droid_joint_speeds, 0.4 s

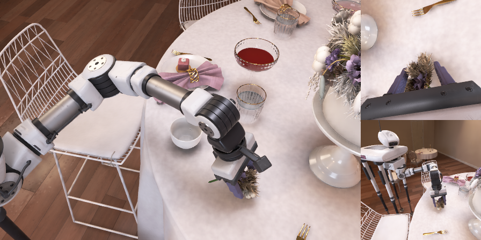R joints -25 104 74 95 87 86 -11, 769 -254 55, 30 -23 -93, -85 -50 -15, 63. Torso joints 688. Camera 458 -532 715, 29 59 -75, 90 -44 1

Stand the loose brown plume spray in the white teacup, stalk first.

[-0.63, -0.23, -0.54, 0.67, 0.30, -0.55, 0.32, 0.50, -0.003]
